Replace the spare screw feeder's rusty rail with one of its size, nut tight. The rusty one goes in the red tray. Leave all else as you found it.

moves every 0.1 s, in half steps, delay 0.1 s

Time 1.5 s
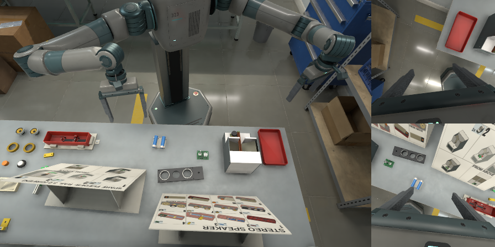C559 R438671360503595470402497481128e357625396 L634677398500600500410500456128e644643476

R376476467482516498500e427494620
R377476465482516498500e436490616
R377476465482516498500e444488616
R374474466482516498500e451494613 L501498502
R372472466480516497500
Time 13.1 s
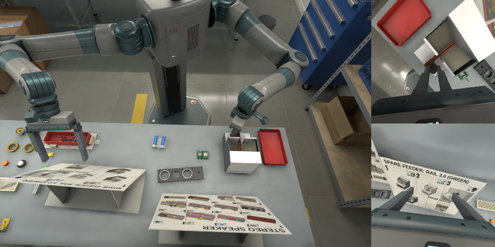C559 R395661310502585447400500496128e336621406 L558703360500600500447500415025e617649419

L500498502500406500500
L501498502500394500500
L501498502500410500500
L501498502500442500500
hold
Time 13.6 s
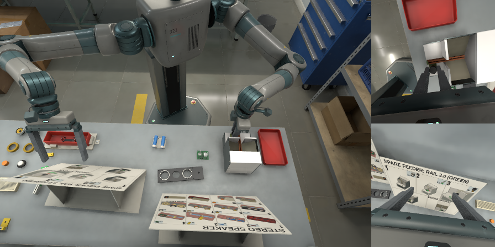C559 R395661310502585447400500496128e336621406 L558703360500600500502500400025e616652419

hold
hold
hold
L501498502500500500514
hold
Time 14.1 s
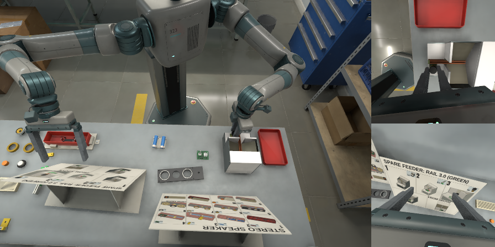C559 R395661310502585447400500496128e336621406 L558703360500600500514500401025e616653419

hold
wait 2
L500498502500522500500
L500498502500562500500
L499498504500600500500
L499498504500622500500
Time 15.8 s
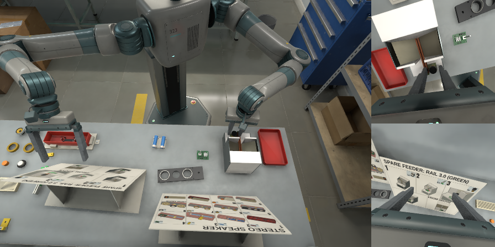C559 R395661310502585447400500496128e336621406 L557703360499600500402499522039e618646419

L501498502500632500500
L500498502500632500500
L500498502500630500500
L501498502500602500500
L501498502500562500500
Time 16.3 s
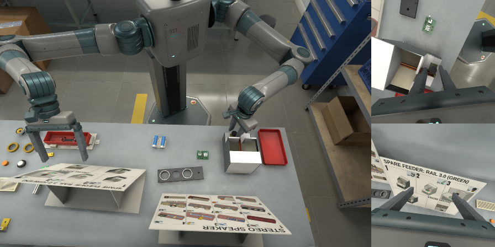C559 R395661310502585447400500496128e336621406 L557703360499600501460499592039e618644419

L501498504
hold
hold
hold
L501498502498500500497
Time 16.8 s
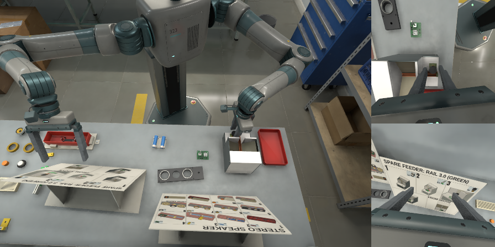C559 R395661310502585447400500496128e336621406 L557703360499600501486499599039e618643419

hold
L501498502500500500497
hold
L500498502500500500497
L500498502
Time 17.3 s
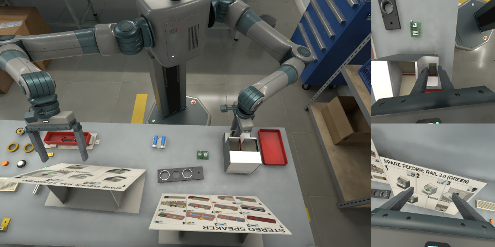C559 R395661310502585447400500496128e336621406 L557703360500600501486499599033e618643419

L500498502500500500497
hold
L501498502500500500497
hold
L501498502500500502497
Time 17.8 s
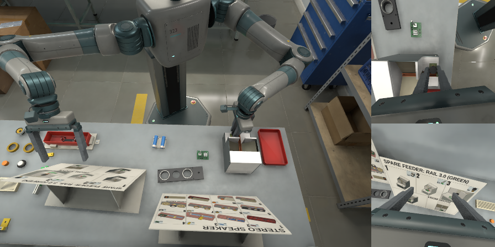C559 R395661310502585447400500496128e336621406 L557703360500600501486499599025e618643419

hold
L501498502500500500497
L501498502498500500497
L501498502498500500497
hold
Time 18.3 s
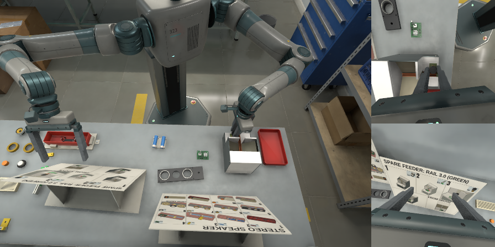C559 R395661310502585447400500496128e336621406 L557703360499600501486499599025e618643419

L501498502500500500500
hold
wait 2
L501498502500470500500
L501498502500430500500
L501498502500394500500
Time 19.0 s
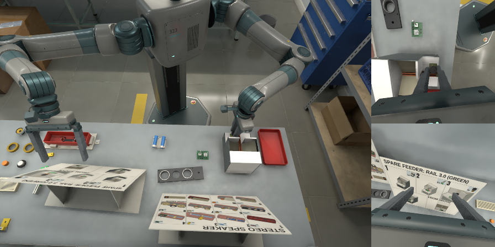C559 R395661310502585447400500496128e336621406 L557703360499600500479500598025e618643419

L501498502500376500500
L501498502500372500500
L501498504500370500500
L501498504502370500500
L499498504502368500500
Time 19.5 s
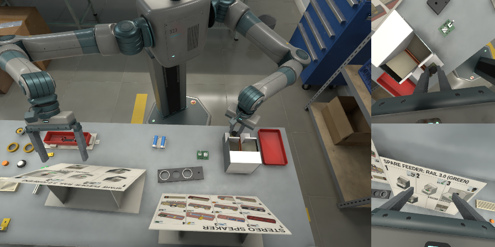C559 R395661310502585447400500496128e336621406 L557702360499600499412500548025e618647420

L499498504502368500500
L499498504500368500500
L499498504500370500500
L500498502500370500500
L501498502500370500500
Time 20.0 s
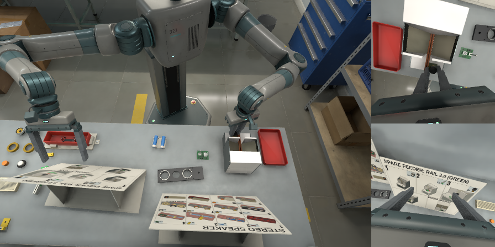C559 R395661310502585447400500496128e336621406 L558702360500600499409500459025e616651420

L501498502500370500500
L501498502500368502500
L500498502500368502500
L500498502500370502500
L500498502500398500500
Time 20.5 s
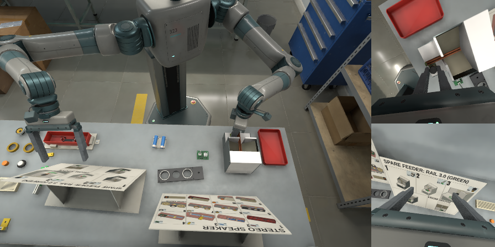C559 R395661310502585447400500496128e336621406 L558702360500600499478499402025e614657419

L500498502500438500500
hold
hold
hold
hold
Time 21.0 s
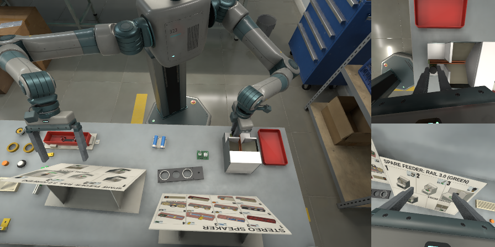C559 R395661310502585447400500496128e336621406 L558702360500600500514500401025e613660419

L500494502e503486497
Le505482497
hold
hold
hold
L500498502500500500514
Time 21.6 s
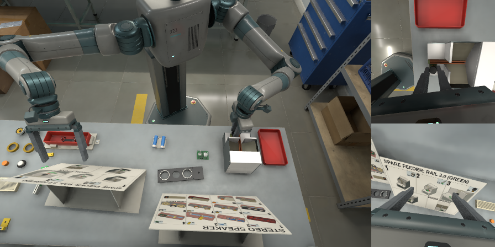C559 R395661310502585447400500496128e336621406 L558702360500600500514500401025e614658419

hold
hold
hold
hold
hold
L501498504500506500500
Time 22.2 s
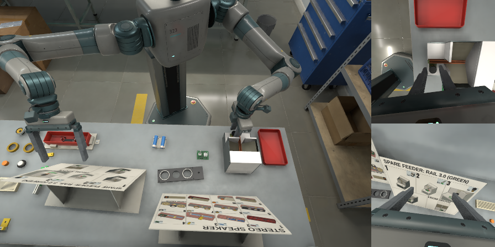C559 R395661310502585447400500496128e336621406 L557702360500600500514500401039e614658419

L501498504500542500500
L501498502500582500500
L501498502498614500500
L502498500498628500500
L501498502500632502500
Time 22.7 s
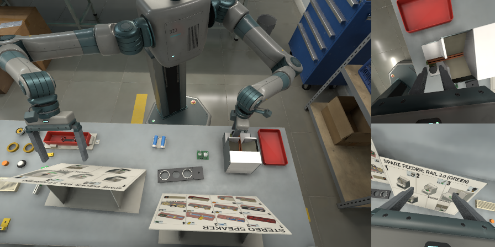C559 R395661310502585447400500496128e336621406 L558702360501600500479500402039e614656419

L501498502500632500500
L500498502500632500500
L500498502500632500500
L499500504500632500500
L500498502500632500500
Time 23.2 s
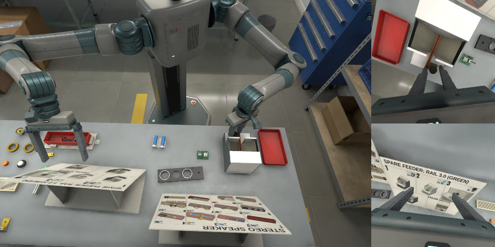C559 R395661310502585447400500496128e336621406 L558702360500600499409499458039e616652420

L501498502498632500500
L501498502500632500500
L501498504500632500500
L501498504500632500500
L501498504500632500500
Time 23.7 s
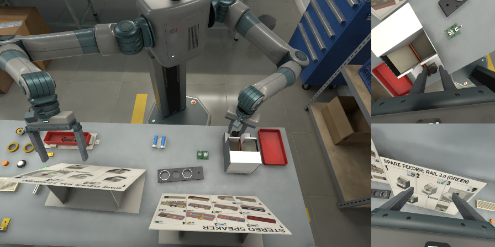C559 R395661310502585447400500496128e336621406 L557702360499600500412499548039e617648419

L500498502500632502500
L500498502500620502500
L501498502498584501500
L501498502498544500500
hold
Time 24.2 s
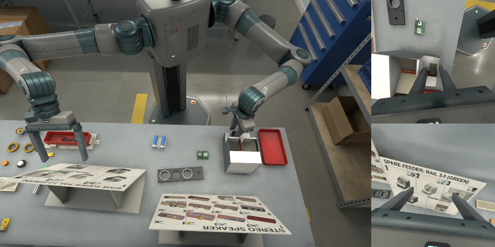C559 R395661310502585447400500496128e336621406 L557703360499600501480499598039e618646419

hold
hold
L501498502500500500497
hold
L501498504500500500497
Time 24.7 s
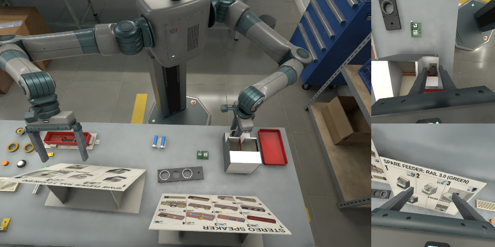C559 R395661310502585447400500496128e336621406 L557702360499600500486500599036e618645419

hold
L500498502500500500497
hold
L500498502500500500497
hold
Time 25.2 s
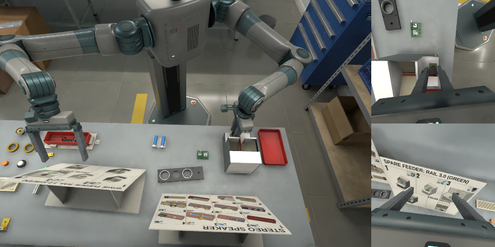C559 R395661310502585447400500496128e336621406 L557702360499600500486499599030e618645419

L501498504500500500497
hold
L501498502500500500497
hold
L501498502500500500497
L501498502500500500497
L501498502500500500497
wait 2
L501498502500488500500
L501498502500450500500
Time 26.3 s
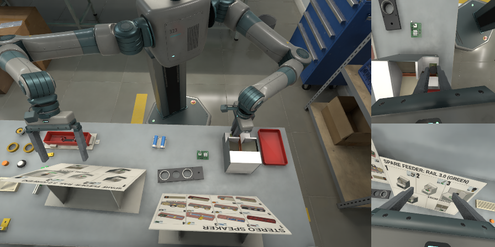C559 R395661310502585447400500496128e336621406 L557702360499600501486499599025e618645419

L501498502500410500500
L501498502500384500500
L501498502500372500500
L501498502500370500500
L501498502500368500500
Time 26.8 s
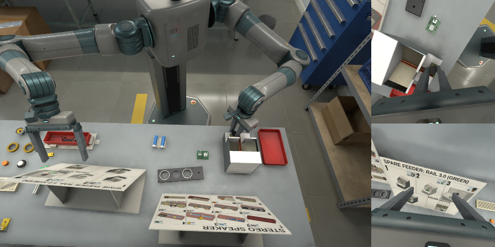C559 R395661310502585447400500496128e336621406 L557702360499600500436499576025e617648419

L501498502500370500500
L501498502500370500500
L501498502500370500500
L501498502500368500500
L501498502500368500500
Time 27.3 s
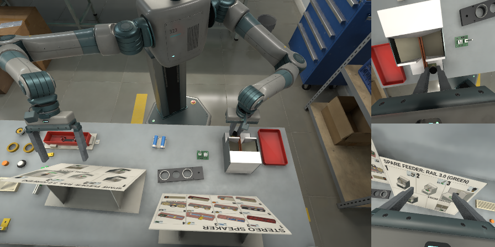C559 R395661310502585447400500496128e336621406 L558702359499600499400499495025e616652420

L499498504500368500500
L499498504500370500500
L499498504500370500500
L499498504500370500500
L501498504500368502500
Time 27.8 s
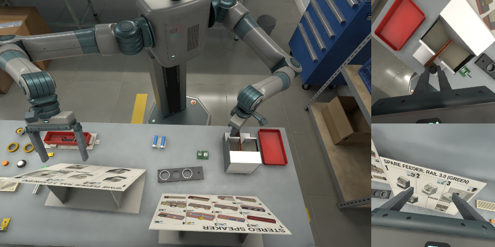C559 R395661310502585447400500496128e336621406 L558702360500600499444499417025e614658419

L501498502500380502500
L501498502500418502500
L501498502500458500500
hold
hold
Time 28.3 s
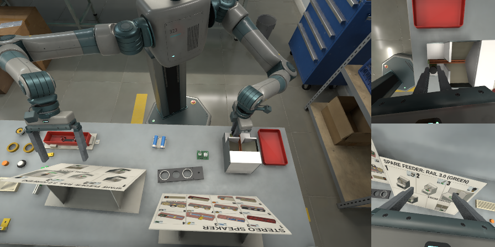C559 R395661310502585447400500496128e336621406 L558702360500600499513499401025e611663419

hold
L501496502
L501494502e505484497
Le507482498
hold
hold
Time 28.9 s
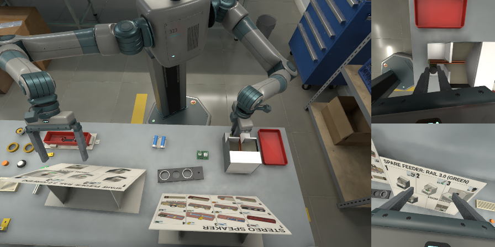C559 R395661310502585447400500496128e336621406 L558702360501600500514499401025e612662419

hold
L501498502500500500514
hold
hold
hold
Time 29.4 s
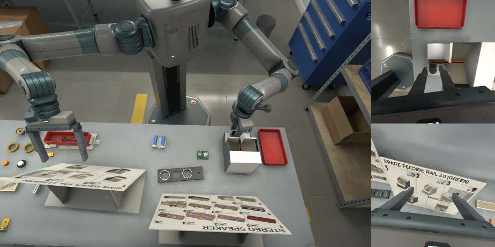C559 R395661310502585447400500496128e336621406 L558702360501600499514499401039e612661419

hold
hold
hold
L499498504
L499500504
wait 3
L500498502500510500500
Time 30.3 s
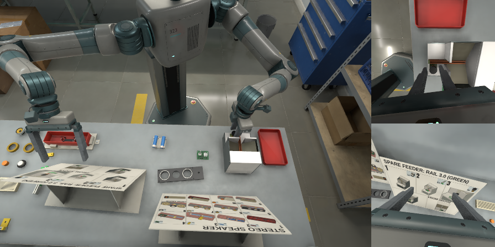C559 R395661310502585447400500496128e336621406 L558702360501600500514500401039e612661419

L500498502500546500500
L500498502500586500500
L501498502498616500500
L501496502498628501500
L501496502500630500500
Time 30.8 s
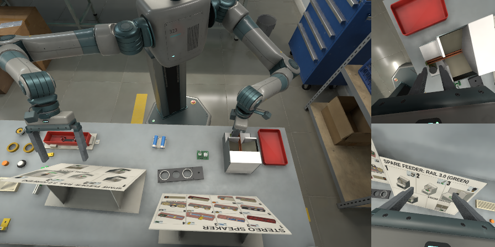C559 R395661310502585447400500496128e336621406 L558703360501600499468499405039e613659419

L500498502500632500500
L500498500500632500500
L500498500500632500500
L501498502500632500500
L501498502500632500500
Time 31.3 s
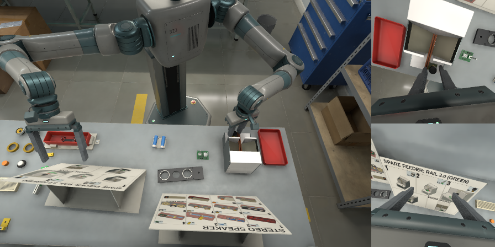C559 R395661310502585447400500496128e336621406 L557702359500600499405499469039e615655420

L501498502500632502500
L499498504500632502500
L499498504500632502500
L501496502498632500500
L501498502498632500500
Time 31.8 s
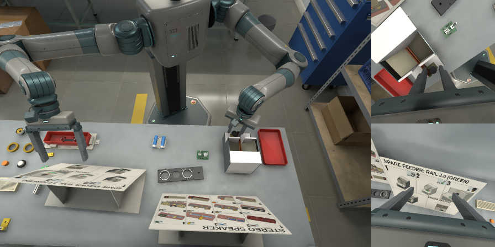C559 R395661310502585447400500496128e336621406 L557702360498600500418499558039e617651420

L501498502498632500500
L501498502500618500500
L501498502500580500500
hold
L499498504
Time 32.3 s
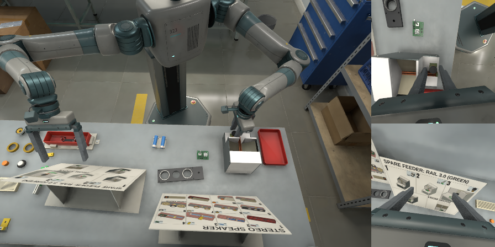C559 R395661310502585447400500496128e336621406 L557702360499600501484499599039e617647419

hold
hold
hold
L501498502498500500497
hold
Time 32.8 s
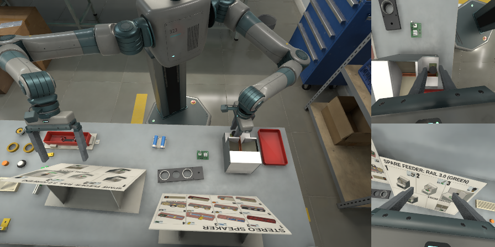C559 R395661310502585447400500496128e336621406 L557702360499600501486499599037e617647419

L501498502500500500497
hold
L500498502500500500497
hold
L499498504500500500497
